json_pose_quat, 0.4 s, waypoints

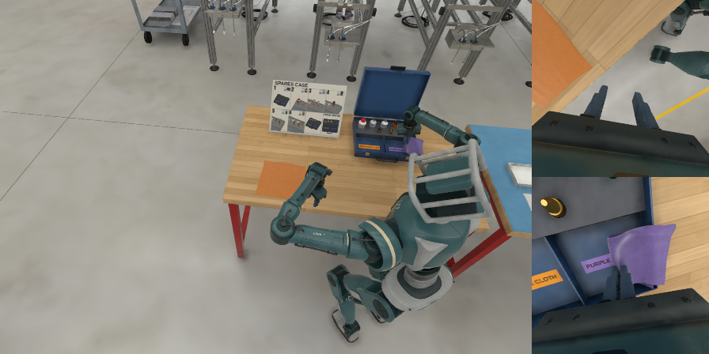R 520 -479 74, -12 -16 -98, -56 -80 20, 3. L 398 222 127, 0 0 -100, -100 -3 0, 45. Base. Camera -191 758 1272, 55 -28 -79, -45 -89 0
{"right": {"position": [0.520, -0.479, 0.074], "rotation": [0.094, 0.949, -0.298, -0.032], "gripper": 0.003}, "left": {"position": [0.398, 0.222, 0.127], "rotation": [0.001, 0.718, -0.696, 0.000], "gripper": 0.045}, "base": [0.000, 0.000, 0.000]}

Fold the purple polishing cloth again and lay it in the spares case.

{"right": {"position": [0.535, -0.461, 0.054], "rotation": [0.128, 0.945, -0.297, -0.042], "gripper": 0.004}, "left": {"position": [0.398, 0.223, 0.127]}}
